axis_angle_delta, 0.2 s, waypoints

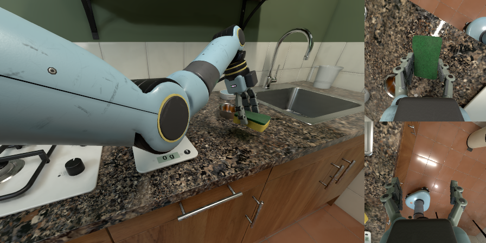R 672 -390 157, 12 -13 -99, -39 -92 7, 104. L 626 15 78, 9 -40 -91, -94 26 -21, 52. Head 24 29. Camera 155 38 289, 80 36 -48, 41 -91 0

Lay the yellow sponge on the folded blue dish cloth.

right position: 0.0 -0.1 0.0
left position: 0.1 4.6 0.3; rotation: 0.00 0.04 1.00 15.6; gripper: 5.1
